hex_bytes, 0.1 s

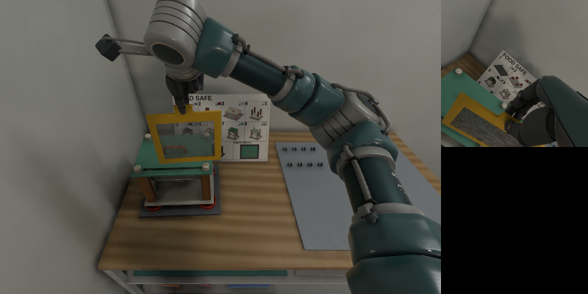R -90 270 421, -2 100 5, -12 -5 99, 1, tips 15 39 124, 23 55 125, 6 55 125, -10 43 56, -22 42 51. Base. Head -15 43. Camera 719, 0 69 72, 100 0 0

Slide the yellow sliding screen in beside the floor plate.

800800800800800800FFF8008008008008008008008008008008008008008008008068357FA800800
